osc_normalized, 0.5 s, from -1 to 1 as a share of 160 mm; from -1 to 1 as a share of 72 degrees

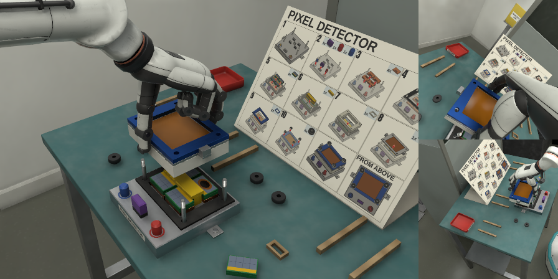R 551 -30 137, 0 -1 -100, 97 -25 0, 114, tips 21 -5 177, 34 130 178, 8 131 178, -14 61 79, -31 59 72. Base. Camera 68 -517 611, 61 52 -59, 64 -77 -2

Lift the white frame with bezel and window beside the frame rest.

[0.186, 0.212, -0.010, 0.000, 0.000, 0.000, -0.46, 0.000, 0.000, 0.000, 0.000, 0.000, 0.000, 0.000, 0.000, 0.000, 0.000, 0.000, 0.000, 0.000, 0.000, 0.000, 0.000, 0.000, 0.000]
